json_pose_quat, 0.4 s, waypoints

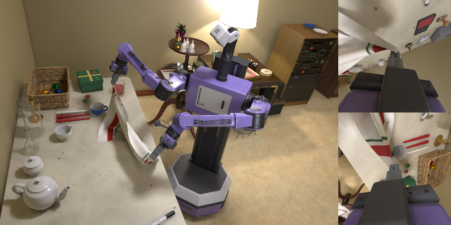R 307 -568 248, 24 -23 -94, 67 -67 33, 2. L 659 -85 202, 60 -32 -73, 79 39 47, 2. Camera 1461 304 1119, -74 -31 -60, -46 88 10
{"right": {"position": [0.307, -0.568, 0.248], "rotation": [0.153, 0.911, 0.377, 0.067], "gripper": 0.002}, "left": {"position": [0.659, -0.085, 0.202], "rotation": [0.362, 0.549, 0.752, 0.049], "gripper": 0.002}}

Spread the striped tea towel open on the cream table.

{"right": {"position": [0.362, -0.569, 0.346], "rotation": [0.295, 0.859, 0.397, 0.134], "gripper": 0.000}, "left": {"position": [0.682, -0.029, 0.332], "rotation": [0.461, 0.652, 0.586, 0.137], "gripper": 0.000}}
